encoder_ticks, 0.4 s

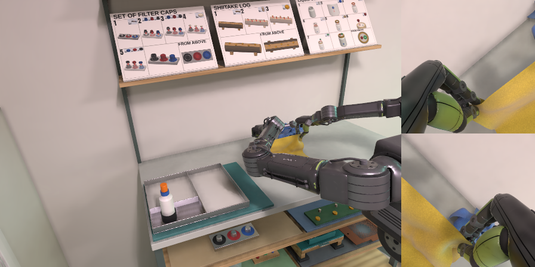R joints 92 24 -102 73 -134 44 -119, 701 -95 106, 30 -1 -95, 93 21 29, 0, tips 13 32 123, 23 45 124, 6 45 125, -10 43 56, -22 42 51. L joints 78 26 -79 73 36 -54 54, 708 118 107, 30 0 -95, -95 9 -30, 0, tips 16 -37 124, 24 -48 125, 6 -42 122, -10 -43 56, -22 -42 51. Torso joints 406. Base. Camera -330 694 699, 88 -23 -41, -28 -95 -9
3091,2324,882,2881,523,2547,692,0,13,32,123,23,45,124,6,45,125,-10,43,56,-22,42,51,2936,2340,1150,2877,2453,1431,2658,0,16,-37,124,24,-48,125,6,-42,122,-10,-43,56,-22,-42,51,406,0,0,2048

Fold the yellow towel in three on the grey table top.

3074,2356,880,2976,446,2595,779,0,18,61,111,18,31,117,4,31,116,-10,43,56,-21,42,51,2904,2383,1150,2963,2418,1416,2693,0,19,-69,107,18,-31,117,4,-31,115,-10,-43,56,-21,-41,52,406,0,0,2048
